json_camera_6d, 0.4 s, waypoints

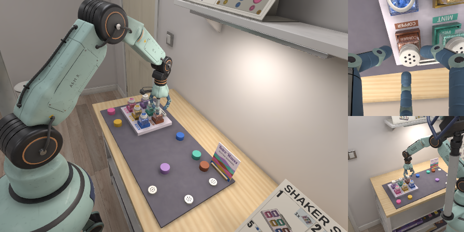R -81 -39 985, -10 79 60, 11 -59 80, 48, tips 0 -32 147, 28 16 146, -27 16 146. Base. Camera 685, 10 -79 -60
{"arm": {"position": [-0.081, -0.039, 0.985], "rotation": [-0.989, -0.144, 0.027, 0.107, -0.592, 0.799], "gripper": 0.048, "thumb": [0.000, -0.032, 0.147], "index": [0.028, 0.016, 0.146], "middle": [-0.027, 0.016, 0.146]}, "base": [0.000, 0.000, 0.000]}

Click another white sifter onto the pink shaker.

{"arm": {"position": [-0.079, 0.006, 0.912], "rotation": [-0.989, -0.144, 0.027, 0.108, -0.592, 0.799], "gripper": 0.048, "thumb": [0.000, -0.032, 0.147], "index": [0.028, 0.016, 0.146], "middle": [-0.028, 0.016, 0.146]}, "base": [0.001, 0.000, -0.001]}
